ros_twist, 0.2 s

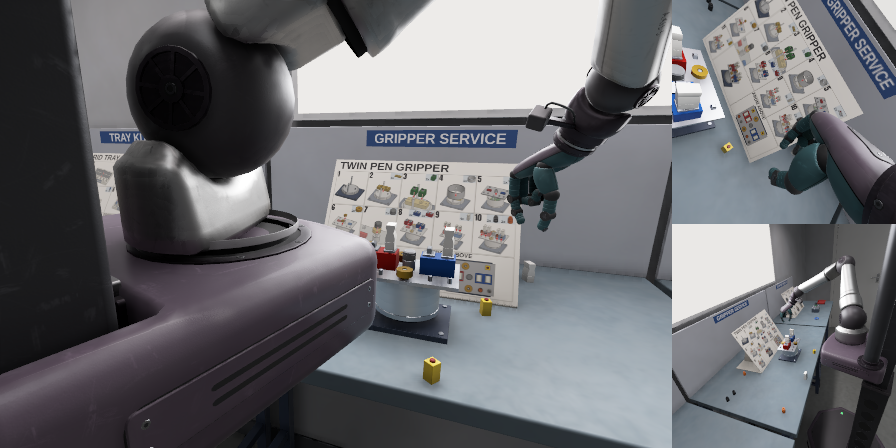R 572 -149 181, 6 -4 -100, 59 81 1, 20, tips 15 20 124, 16 66 125, 6 44 73, -10 40 65, -21 39 59. Base. Camera -107 -240 311, 78 58 -23, 60 -80 1

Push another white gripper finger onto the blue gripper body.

twist: {linear: {x: 0.249, y: -0.079, z: -0.074}, angular: {x: 0.16, y: 0.14, z: -0.72}}
gripper: {position: 0.014}
thumb: {thumb_x: -0.002, thumb_y: 0.017, thumb_z: -0.001}
index: {index_x: -0.002, index_y: 0.007, index_z: 0.002}
middle: {middle_x: 0.000, middle_y: 0.000, middle_z: 0.000}
ring: {ring_x: 0.000, ring_y: 0.000, ring_z: 0.000}
little: {little_x: 0.000, little_y: 0.000, little_z: 0.005}
cmd_vel: {linear: {x: 0.000, y: 0.000}, angular: {z: 0.00}}
